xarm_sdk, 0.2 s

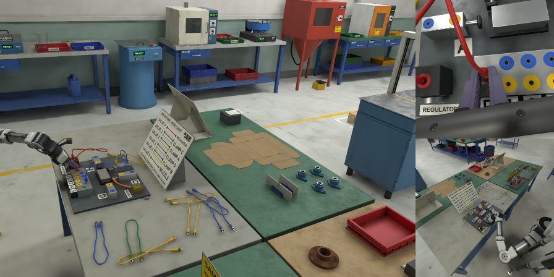R 733 137 79, 60 16 -78, 26 -97 0, 13. Base. Camera 759 -1545 1003, 34 84 -43, 93 -35 5
arm.set_servo_cartesian([733.4, 137.4, 78.6, 179.9, -38.7, 14.9])
arm.set_gripper_position(97)
base.move(0.0, 0.0, 0.0)

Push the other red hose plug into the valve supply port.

arm.set_servo_cartesian([733.5, 137.4, 69.7, 179.9, -38.2, 14.9])
arm.set_gripper_position(4)
base.move(-0.1, 0.1, 0.0)
